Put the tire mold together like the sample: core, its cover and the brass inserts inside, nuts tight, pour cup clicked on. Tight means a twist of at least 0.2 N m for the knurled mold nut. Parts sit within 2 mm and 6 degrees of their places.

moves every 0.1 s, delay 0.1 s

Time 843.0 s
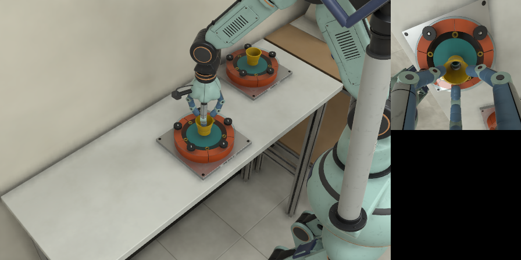C546 R509740498500600500509500600038t500473647i523514647m477513646e568616479

R500502500
R500502499
R500503499
R500503500
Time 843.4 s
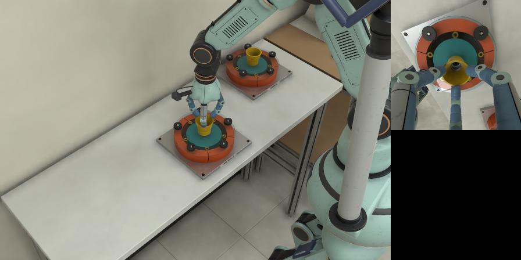C546 R509741498500600500509500600038t500473647i523514647m477513646e568616480

R500502501
R500502501
R500502500
R500502500
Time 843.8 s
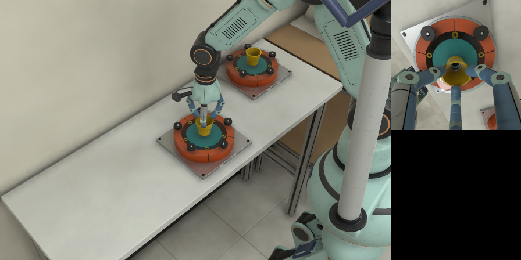C546 R509742498500600500509500600038t500473647i523513646m477513646e567617480

R500502500
R500503500i501501501m500501501
hold
R500500500
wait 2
Rm499501501
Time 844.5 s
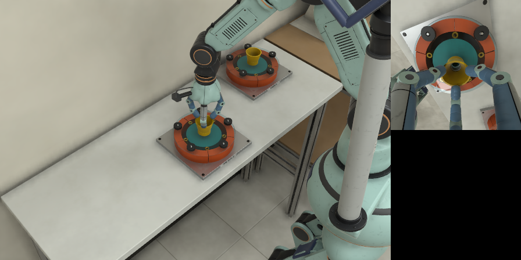C546 R509741498500600500509500600037t500473647i523513647m477513647e567617480

hold
Rm499502501
hold
R500502500i501501500m499502500
R500503501
R500505501
R500505501m498502501
R500505500i502502501
Rm499503502
R500505500i502502502
